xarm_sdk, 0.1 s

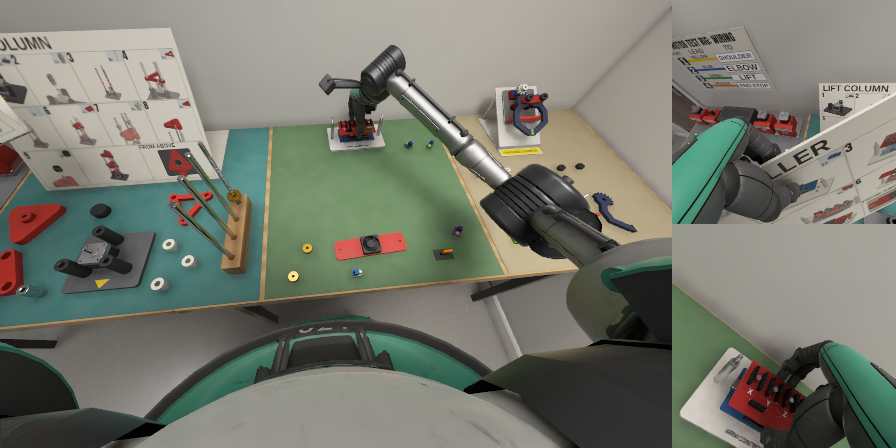R 646 -124 900, 2 -2 -100, 100 3 2, 51, tips 15 14 124, 23 80 125, 6 80 125, -10 42 56, -22 41 51. L 344 626 1323, 7 -27 -96, -79 -60 11, 0, tips 16 -35 124, 22 -47 124, 5 -48 123, -12 -47 122, -28 -49 109. Base. Head -6 56. Camera 109 -7 1312, 48 -6 -87, -10 -99 1
right.set_servo_cartesian([646.4, -123.8, 900.1, 178.7, 1.4, 91.7])
right.set_gripper_position(453)
right.move_thumb(15.2, 13.8, 124.1)
right.move_index(23.4, 79.9, 125.1)
right.move_middle(6.1, 80.0, 125.4)
right.move_ring(-10.4, 42.0, 56.3)
right.move_little(-21.9, 41.4, 51.3)
left.set_servo_cartesian([344.0, 625.9, 1322.6, 173.5, -15.0, -51.3])
left.set_gripper_position(0)
left.move_thumb(15.8, -34.7, 124.0)
left.move_index(21.6, -47.0, 124.4)
left.move_middle(4.8, -47.8, 123.4)
left.move_ring(-12.4, -47.2, 122.5)
left.move_little(-27.5, -49.2, 109.3)
base.move(0.0, 0.0, 0.0)
head.move(-5.8, 55.6)

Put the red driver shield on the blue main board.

right.set_servo_cartesian([646.2, -123.9, 900.0, 178.7, 1.3, 91.7])
right.set_gripper_position(326)
right.move_thumb(16.0, 28.1, 122.3)
right.move_index(22.8, 72.2, 124.4)
right.move_middle(6.0, 72.4, 124.0)
right.move_ring(-10.6, 42.2, 56.2)
right.move_little(-21.2, 40.6, 51.8)
left.set_servo_cartesian([343.6, 625.5, 1323.8, 173.6, -15.0, -51.3])
left.set_gripper_position(4)
left.move_thumb(18.2, -55.9, 116.0)
left.move_index(18.2, -29.1, 114.6)
left.move_middle(4.9, -43.9, 121.2)
left.move_ring(-11.9, -44.8, 121.4)
left.move_little(-27.5, -49.8, 109.2)
base.move(0.1, 0.2, 0.0)
